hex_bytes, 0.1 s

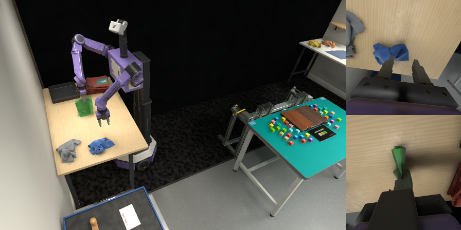R -669 1270 1603, 0 100 0, -46 0 89, 3. L -424 1239 1289, 0 100 0, 89 0 46, 50. Base. Camera 2219, 5 65 76, 100 -8 0

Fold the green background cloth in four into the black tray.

81681C7CC800800800FB1800800800800800800781800800800
